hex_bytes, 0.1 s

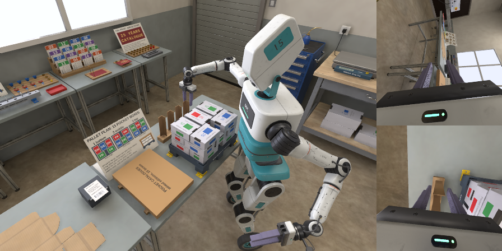R -4 929 1399, 1 100 0, 75 0 -66, 51. L 277 966 395, -98 18 -13, -17 -98 -2, 46. Base. Camera 1122, 0 64 77, 100 0 0

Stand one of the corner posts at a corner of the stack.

80180080C80080080099E800800800800800800A4D800800800
